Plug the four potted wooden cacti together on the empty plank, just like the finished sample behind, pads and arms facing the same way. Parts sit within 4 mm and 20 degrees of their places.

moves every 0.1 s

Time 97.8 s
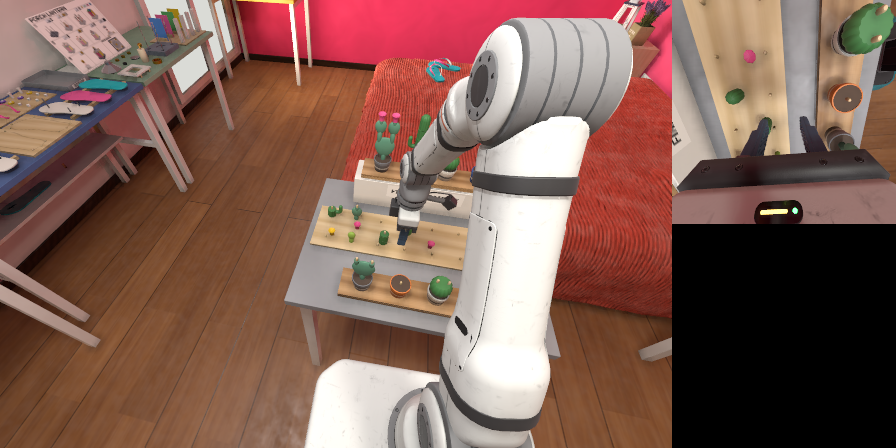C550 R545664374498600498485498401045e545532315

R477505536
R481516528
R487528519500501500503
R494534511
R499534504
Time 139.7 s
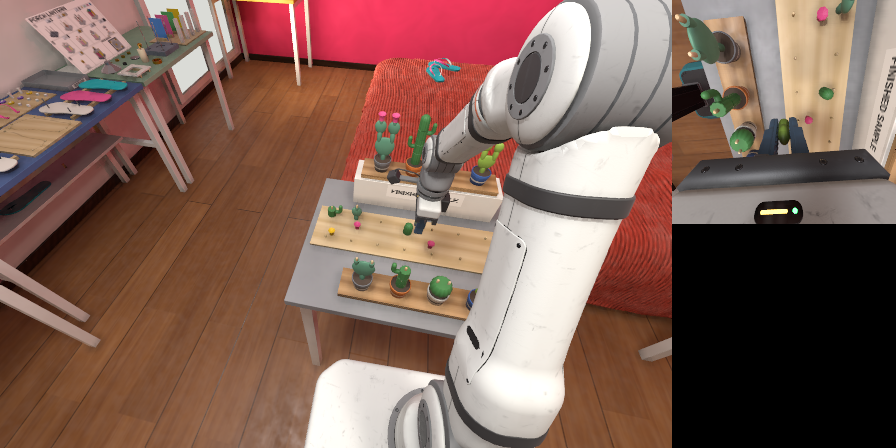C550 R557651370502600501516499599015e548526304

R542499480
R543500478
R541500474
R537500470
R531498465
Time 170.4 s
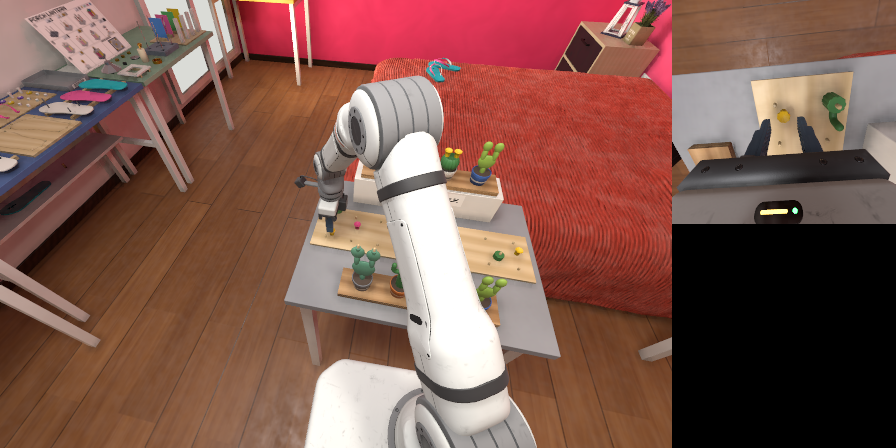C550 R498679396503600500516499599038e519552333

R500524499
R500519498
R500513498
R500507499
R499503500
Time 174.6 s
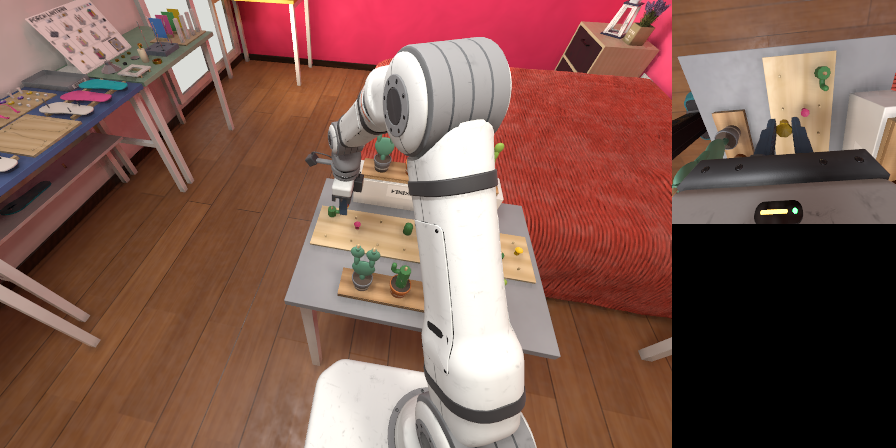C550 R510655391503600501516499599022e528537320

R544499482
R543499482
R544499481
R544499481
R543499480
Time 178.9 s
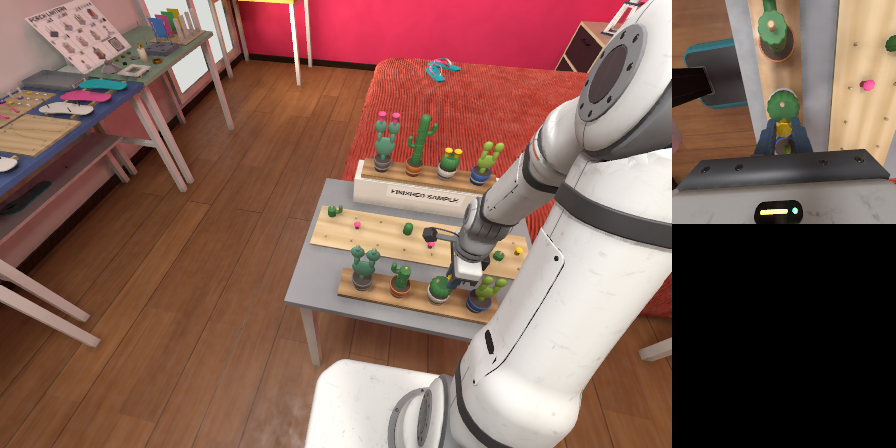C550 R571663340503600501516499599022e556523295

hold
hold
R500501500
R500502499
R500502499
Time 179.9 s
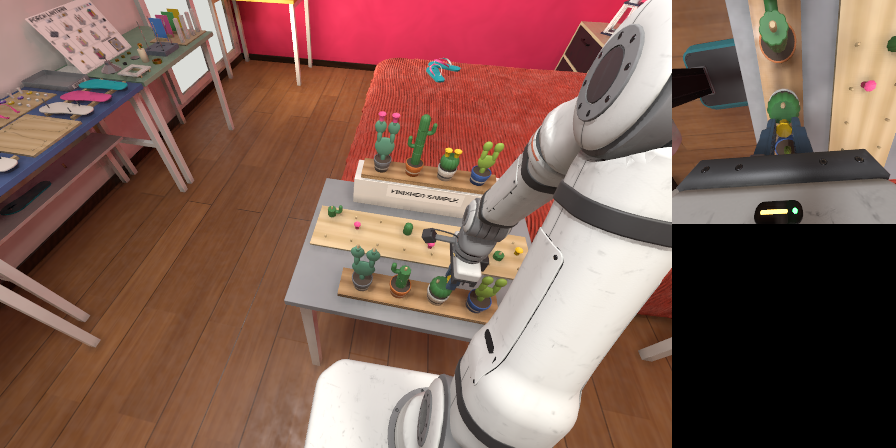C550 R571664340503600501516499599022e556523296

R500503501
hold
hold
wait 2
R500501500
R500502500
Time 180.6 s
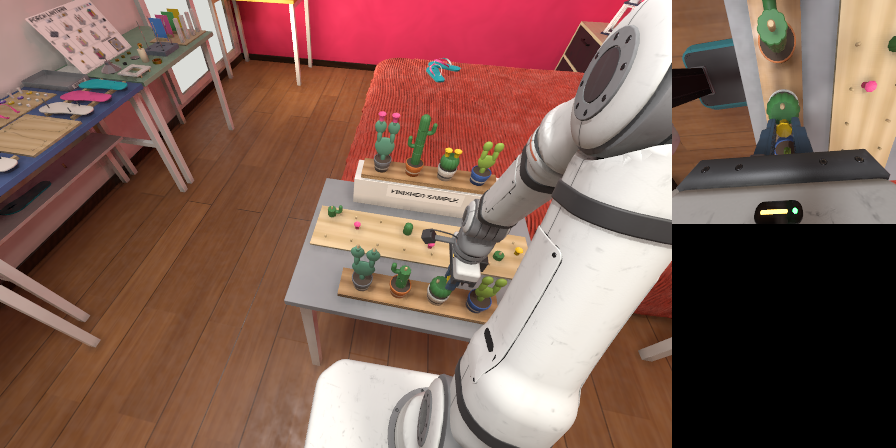C550 R571665340503600501516499599022e557523297

R500503501
hold
R499501500
hold
R500500500
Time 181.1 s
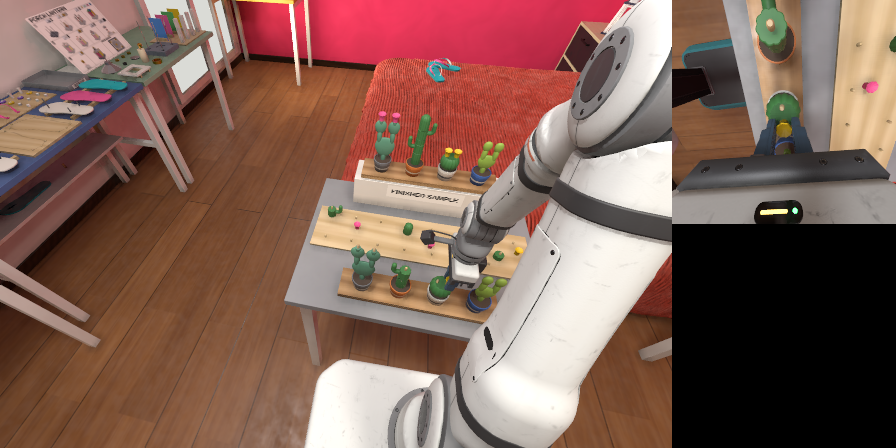C550 R571666340503600501516499599022e557524298

hold
R500500500500500500515
hold
hold
hold
hold
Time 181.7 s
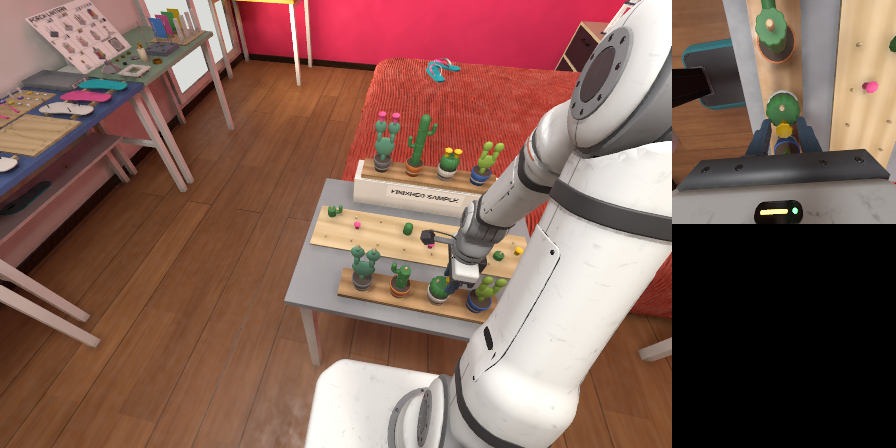C550 R571666340503600501516499599037e557524298

hold
R501496500
R501492500
R500485501
R500481503
R505481512
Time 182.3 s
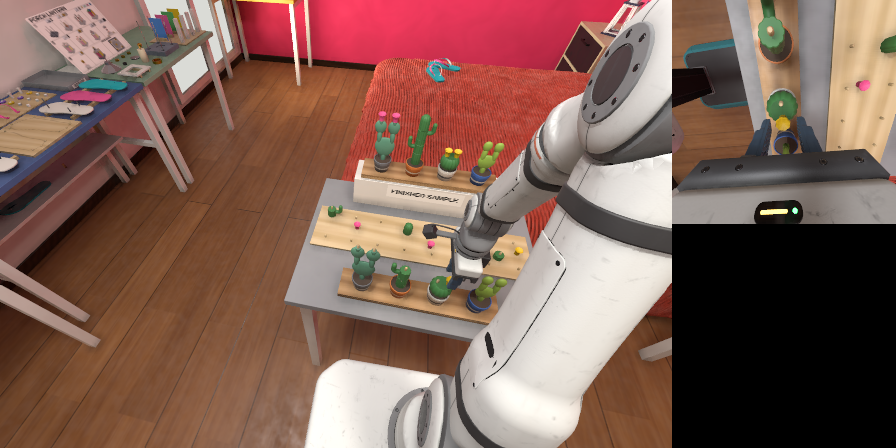C550 R571660341503600501516499599037e555522293

R512485523
R517491533
R521497537
R526501537
R532503535
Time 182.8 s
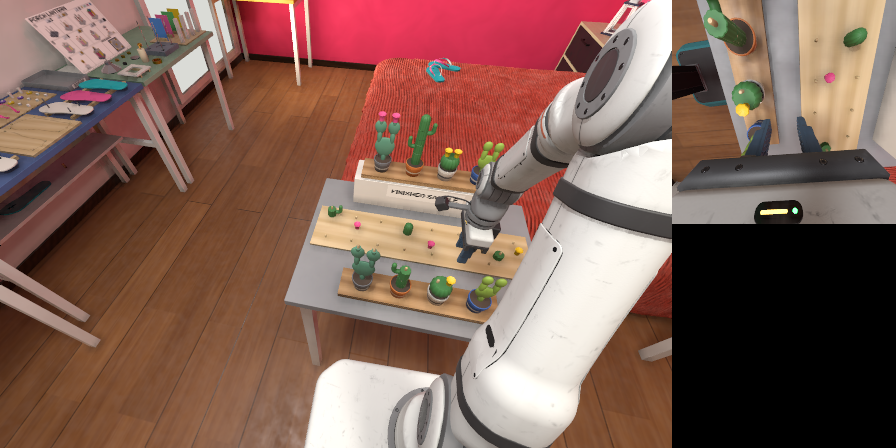C550 R581656357503600500516499599037e560525300

R536504530
R539505524
R543506517
R546507512
R548508510
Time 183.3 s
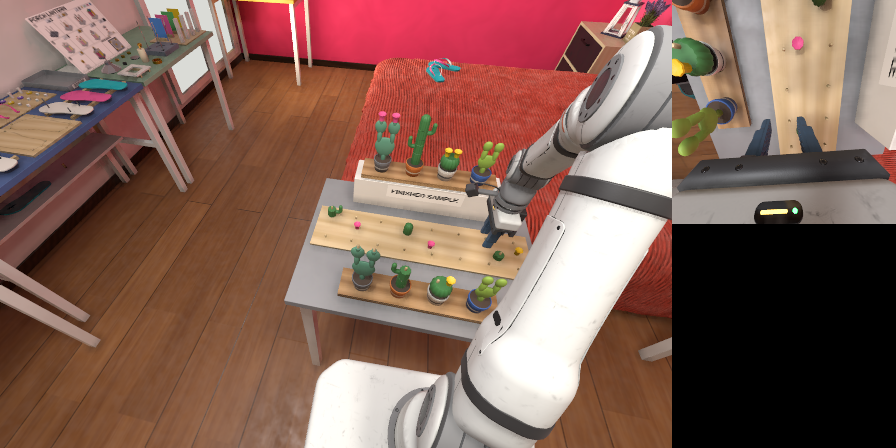C550 R603659369502600500516499599037e571533310

R548508509
R546507508
R544505508
R544505508
R543509508
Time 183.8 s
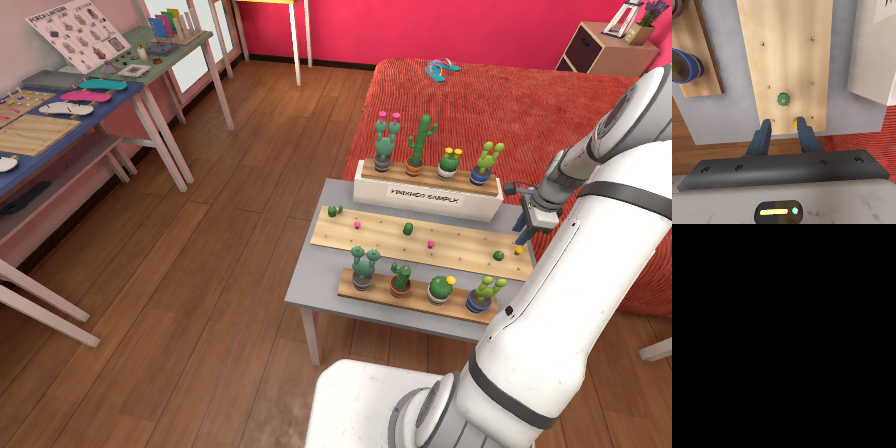C550 R625662373502600501516499599037e585543315

R533522507
R520534506
R509539504
R503537502
R500531501
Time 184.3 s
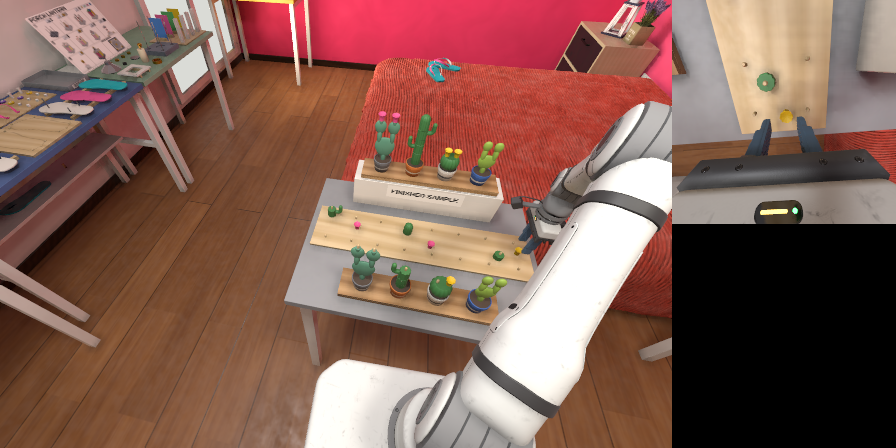C550 R637679376503600500516499599037e595556322

R499524501
R500515501
R500508500
R500503500
R500502500
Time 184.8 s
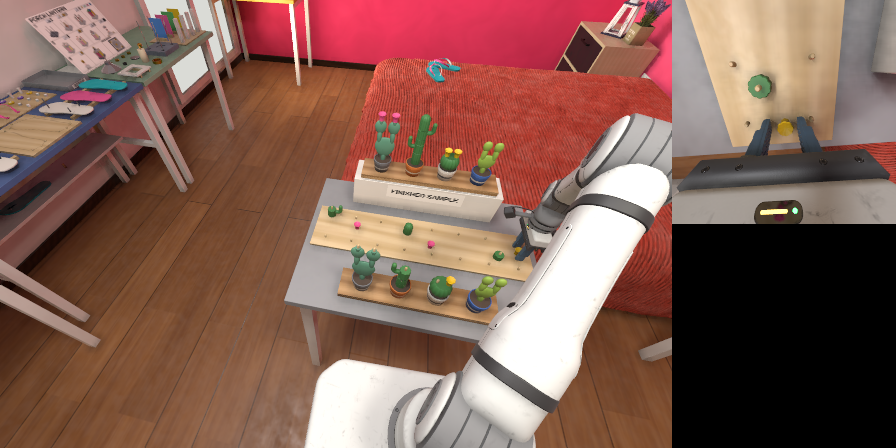C550 R637687377503600501516499599037e596560325

hold
R499500500
R499500500
hold
hold
R501500500500500500495
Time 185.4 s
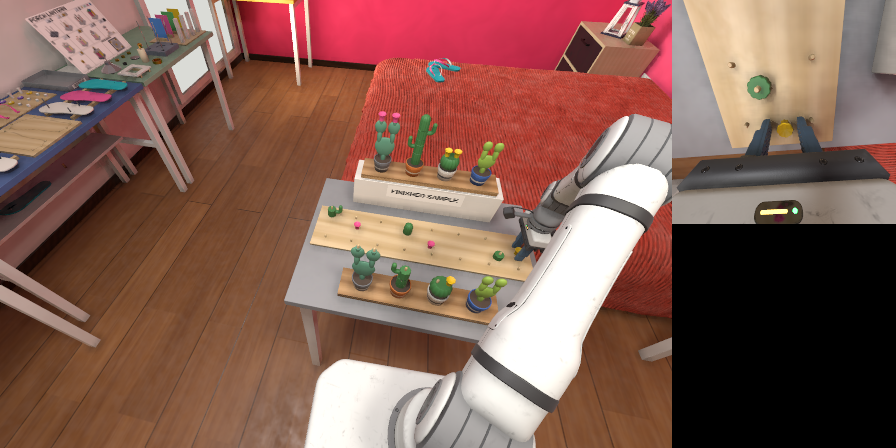C550 R637687377503600501516499599037e596561325

R502500500
hold
R500500500500500500495
R500500500500500500495
R500500500500500500495
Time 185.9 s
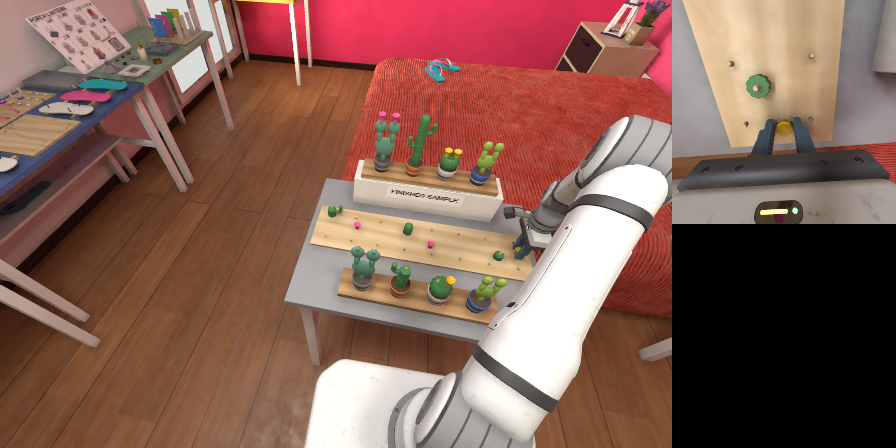C550 R638687377503600501516499599027e597561325

R500500500500500500495
R500499500500500500495
hold
R500500500500500500495
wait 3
R500498500
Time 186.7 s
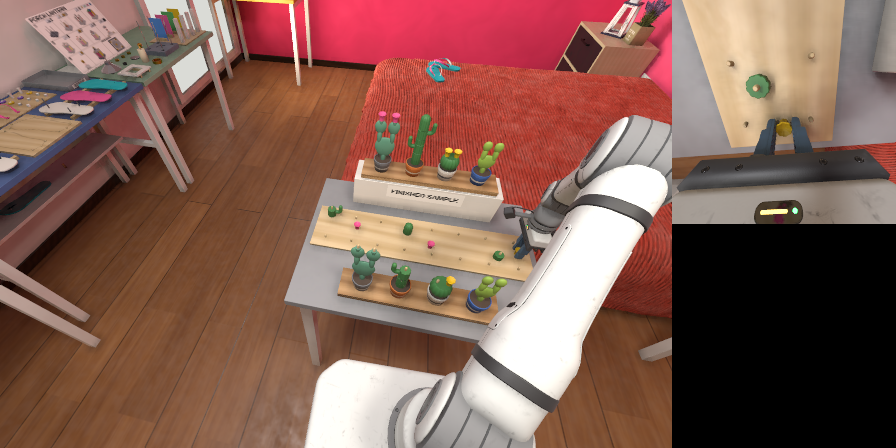C550 R638687377503600501516499599022e597561325

R500497500
R501495500
R501493499
R501487500
R500482500
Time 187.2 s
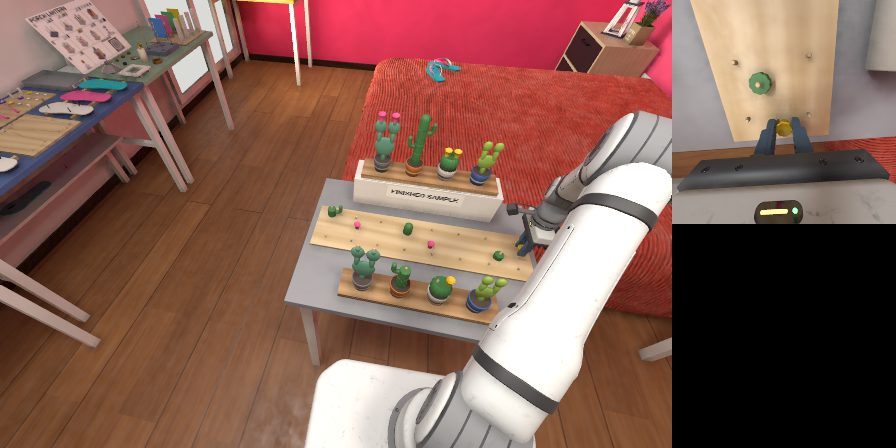C550 R638683377503600501516499599022e596559324

R500474500
R500468500
R500460499
R499456499
R494456499
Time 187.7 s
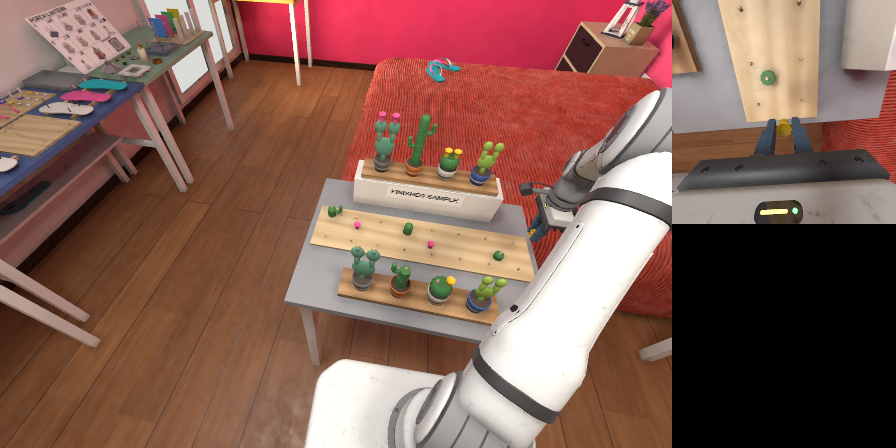C550 R638663377503600501516499599022e591549318

R486461498
R472475496
R460489493
R453497492
R451499493
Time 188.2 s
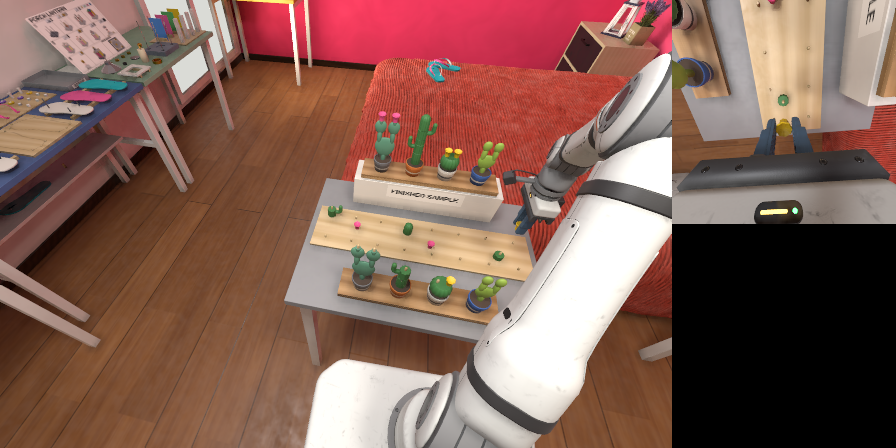C550 R619654374503600501516499599022e580538312

R452501493
R453502492
R455501492
R455499492
R453499491
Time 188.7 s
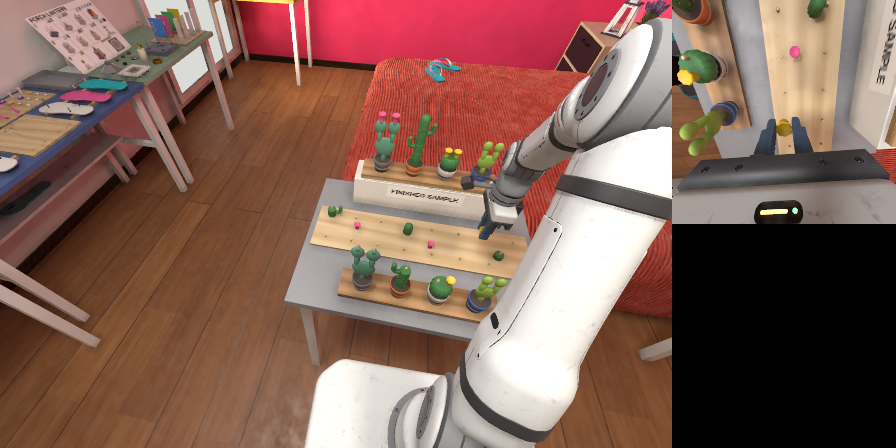C550 R594655370503600501516499599022e567531308

R452499489
R454499483
R459499477
R466499469
R473498464
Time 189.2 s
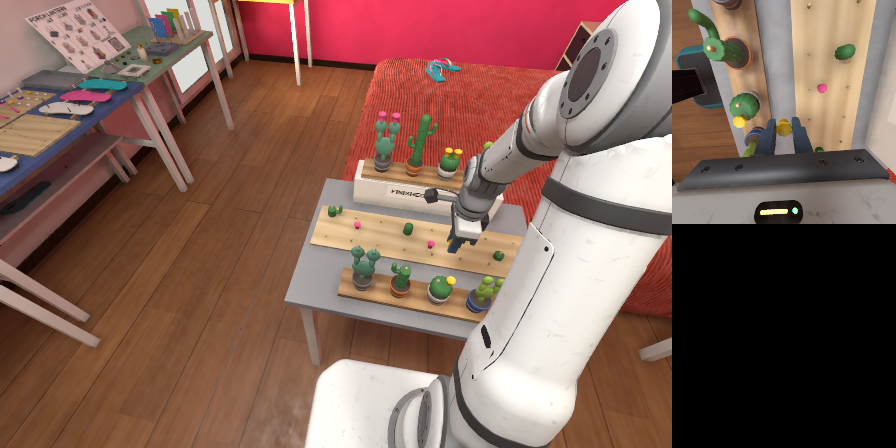C550 R573654358503600501516499599022e556524300

R479498462
R483499464
R487502471
R490505479
R494507489
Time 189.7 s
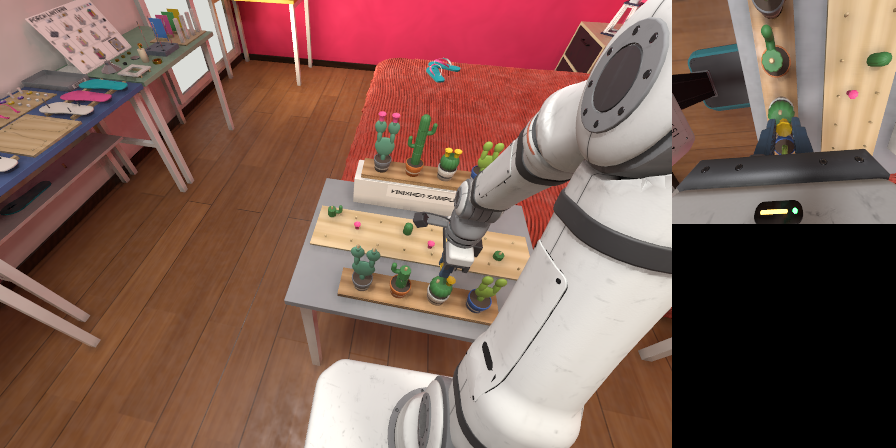C550 R565655342503600501516499599022e552520289

R498506496
R500504499
R500502499
hold
R500501500
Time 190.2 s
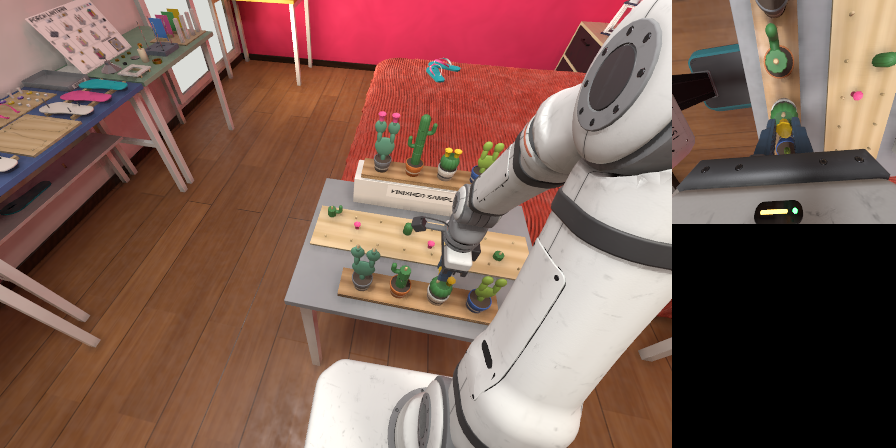C550 R565657342503600501516499599022e552520290

hold
R500500500
hold
hold
R500503499
R500506499
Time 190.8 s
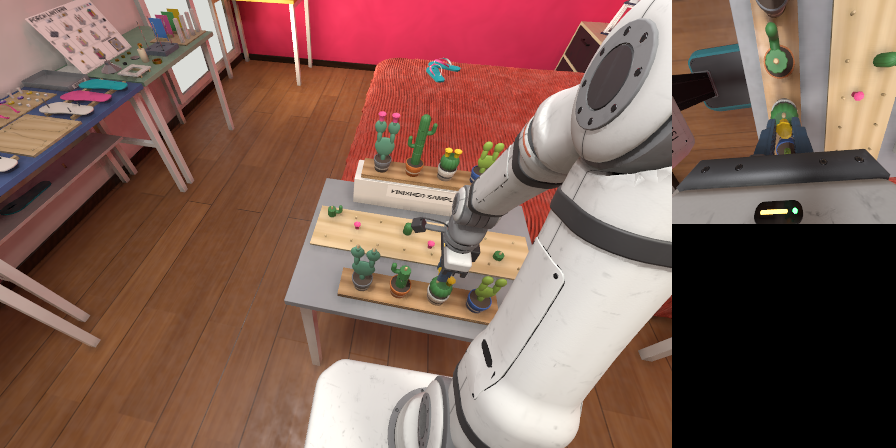C550 R565658342503600501516499599022e552520290

R500509499
R500511499
R500510499
R501508500
R501505500
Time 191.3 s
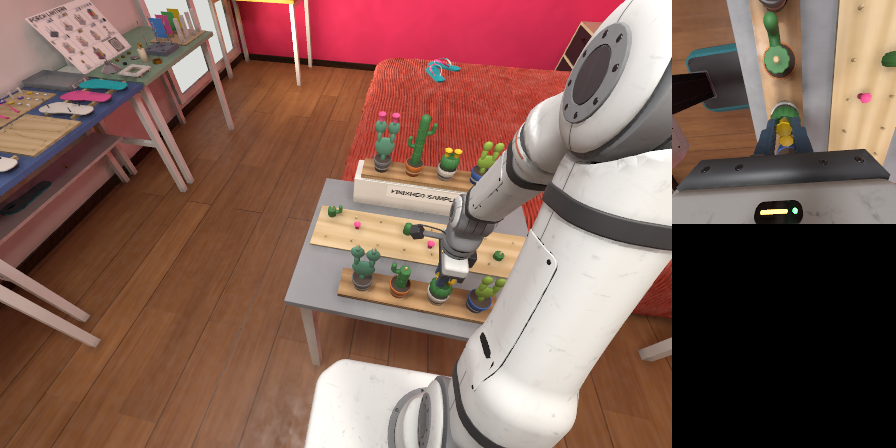C550 R565663341503600500516499599022e553522295

R500504501
R499503500
hold
R500501499
hold
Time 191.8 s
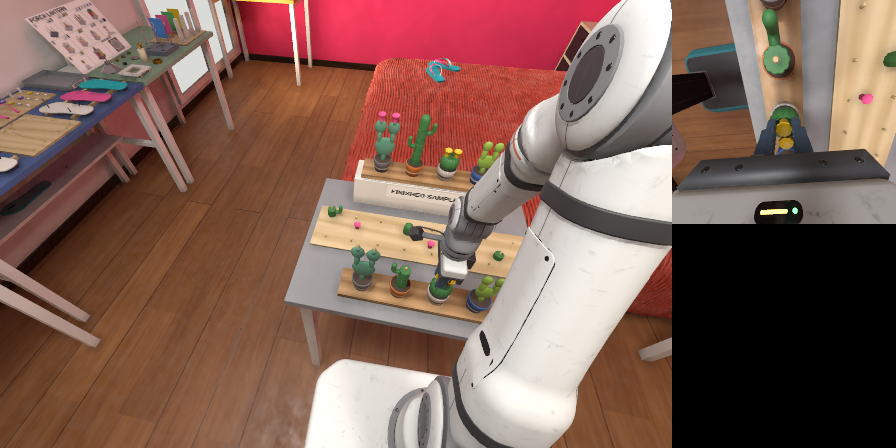C550 R565664341503600501516499599022e553523297

hold
hold
R500501500
R500502501
R500503501
R500503501
